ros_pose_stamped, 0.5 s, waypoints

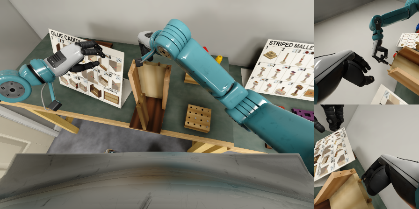R 505 48 1098, 19 16 -97, 89 39 23, 0, tips 21 45 80, 17 48 125, 6 44 74. L 437 194 1152, 64 -42 -65, -33 62 -71, 21, tips 15 -29 124, 21 -65 126, 4 -65 126. Base. Head 0 62. Camera 95 0 1478, 47 0 -88, 0 -100 0
right_pose: {position: {x: 0.5048, y: 0.0484, z: 1.0983}, orientation: {x: 0.540, y: 0.833, z: 0.117, w: 0.035}}
right_gripper: {position: 0.0000}
right_thumb: {thumb_x: 0.0213, thumb_y: 0.0445, thumb_z: 0.0800}
right_index: {index_x: 0.0172, index_y: 0.0479, index_z: 0.1245}
right_middle: {middle_x: 0.0059, middle_y: 0.0438, middle_z: 0.0745}
left_pose: {position: {x: 0.4369, y: 0.1936, z: 1.1524}, orientation: {x: -0.289, y: 0.861, z: -0.328, w: 0.259}}
left_gripper: {position: 0.0207}
left_thumb: {thumb_x: 0.0149, thumb_y: -0.0290, thumb_z: 0.1244}
left_index: {index_x: 0.0210, index_y: -0.0646, index_z: 0.1256}
left_middle: {middle_x: 0.0041, middle_y: -0.0649, middle_z: 0.1257}
base: {forward: 0.0000, left: 0.0000, turn_left: 0.000}
head: {pan: 0.000, tilt: 1.084}

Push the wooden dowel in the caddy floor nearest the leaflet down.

right_pose: {position: {x: 0.5047, y: 0.0483, z: 1.0935}, orientation: {x: 0.540, y: 0.833, z: 0.117, w: 0.035}}
right_thumb: {thumb_x: 0.0213, thumb_y: 0.0446, thumb_z: 0.0799}
right_index: {index_x: 0.0169, index_y: 0.0488, index_z: 0.1251}
right_middle: {middle_x: 0.0059, middle_y: 0.0438, middle_z: 0.0743}
left_pose: {position: {x: 0.4367, y: 0.1936, z: 1.1520}, orientation: {x: -0.289, y: 0.861, z: -0.328, w: 0.259}}
left_gripper: {position: 0.0209}
left_thumb: {thumb_x: 0.0147, thumb_y: -0.0288, thumb_z: 0.1244}
left_index: {index_x: 0.0209, index_y: -0.0647, index_z: 0.1258}
left_middle: {middle_x: 0.0042, middle_y: -0.0648, middle_z: 0.1258}
base: {forward: 0.0000, left: -0.0001, turn_left: 0.000}
